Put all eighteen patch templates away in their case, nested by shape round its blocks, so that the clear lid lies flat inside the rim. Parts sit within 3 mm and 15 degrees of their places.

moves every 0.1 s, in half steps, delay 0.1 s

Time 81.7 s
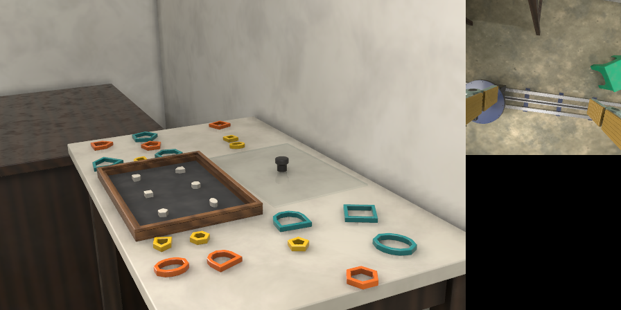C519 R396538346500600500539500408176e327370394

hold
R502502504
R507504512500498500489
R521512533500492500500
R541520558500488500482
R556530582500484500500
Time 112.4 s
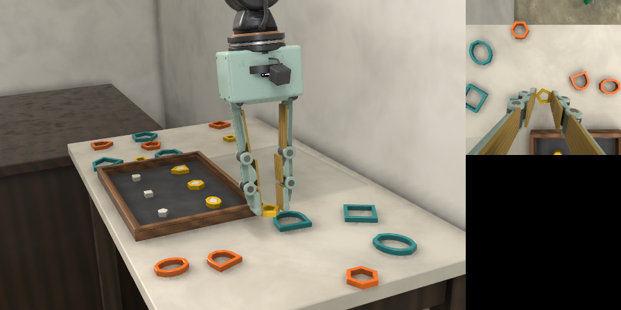C519 R508594471506599486404502473033e401457468

R395498553501492506500
R390498557501492506500
R392500558500492507500
R394506555500492507500
R401514552500492507500
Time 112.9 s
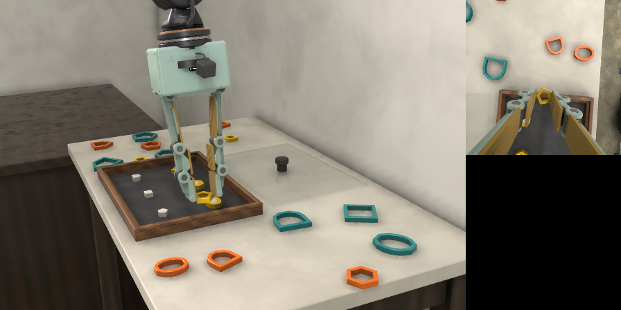C519 R480594486507599487406502465033e390431479

R415520545501494506500
R443524532501496506500
R469524518
R489520505
R500514500501500503500
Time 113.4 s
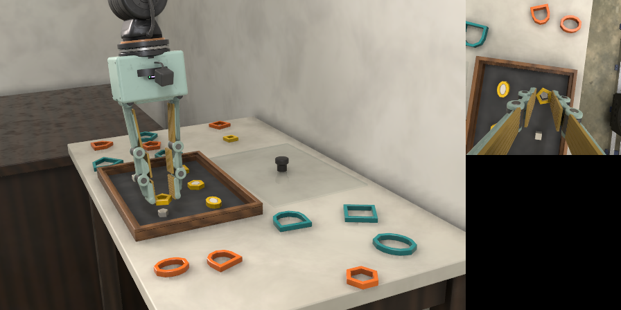C519 R463600495506599487408500461033e385424487

hold
hold
hold
hold
R499502502
R499506502
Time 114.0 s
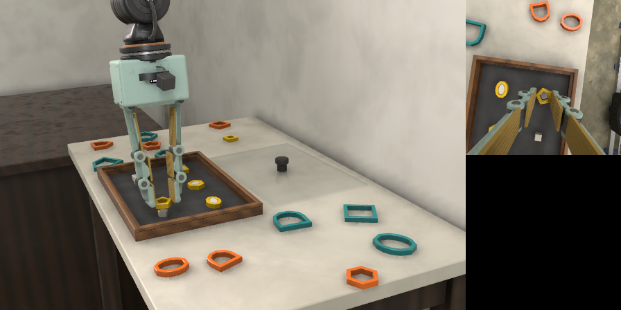C519 R463601495505599487408500461033e386426487

R499510502
R500512500
R500510500
R500512500
R500512500
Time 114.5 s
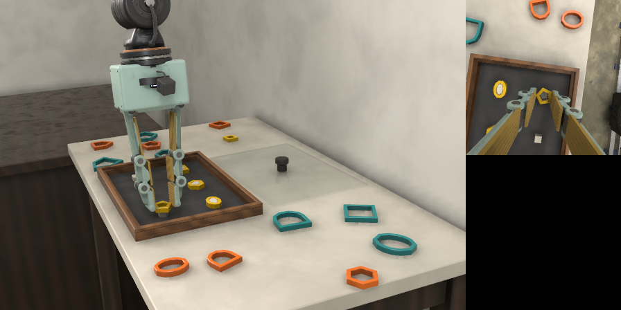C519 R463603495505599487408500461033e387428487

R500510500
R500506500
R500504500
hold
R500502500
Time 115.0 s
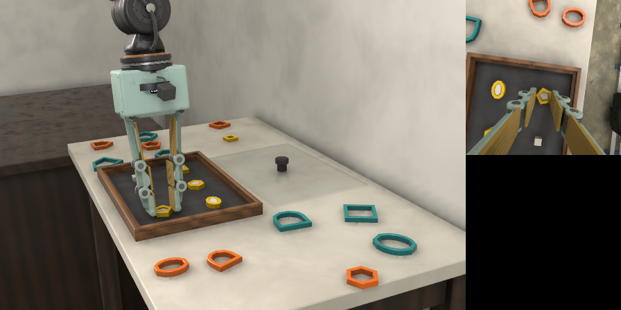C519 R463605495505599487408500461033e387429487

hold
hold
R500500500500500500514
R500500500500500500507
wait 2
R500498500
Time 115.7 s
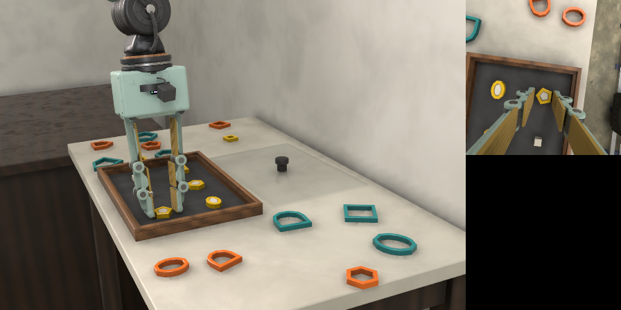C519 R463606495505599487408500461040e387430487

R500486500
R499474502
R497460508
R497454519500498500510
R491460549502496501500
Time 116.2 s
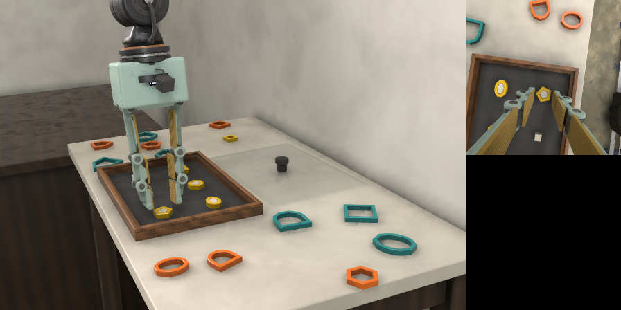C519 R463601496505599487408500461040e385426487

R486476579502494504519
R481492605502492504500
R478498617502492504504
R478500624505492503500
R478502624505492503500
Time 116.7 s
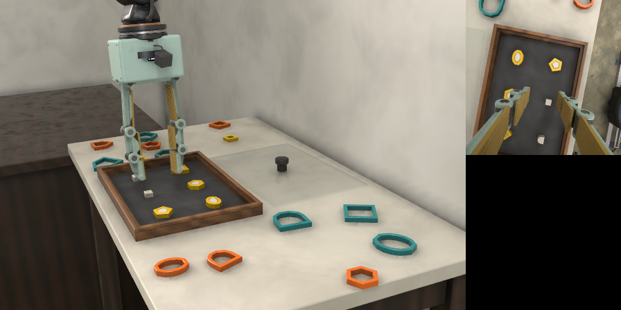C519 R459594518505599489410499456062e380423499

R476500623506490502500
R475502625508490503500
R478500624508492503500
R478500624508492503500
R476502623508490503500
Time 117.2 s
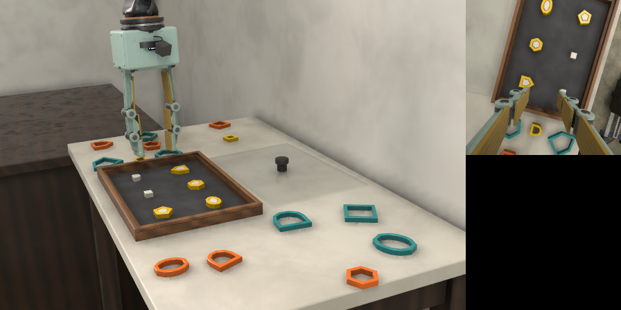C519 R453594552503600493414499449062e375429518

R476506623508490503500
R478512624508492503500
R477518622508492503500
R479522611507492500500
R484522593507492500500
